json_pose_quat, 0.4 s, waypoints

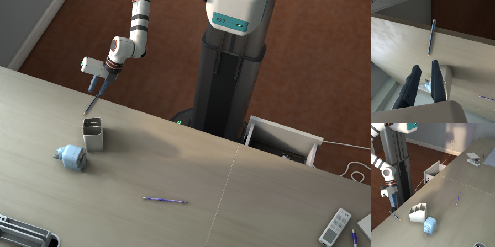R 274 -406 90, 40 -28 -88, -32 85 -42, 30. Camera 1308 163 1689, -53 -12 -84, -32 94 7
{"arm": {"position": [0.274, -0.406, 0.090], "rotation": [0.169, -0.204, 0.947, -0.183], "gripper": 0.030}}

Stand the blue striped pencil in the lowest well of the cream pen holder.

{"arm": {"position": [0.242, -0.420, 0.063], "rotation": [0.221, -0.028, 0.973, -0.067]}}
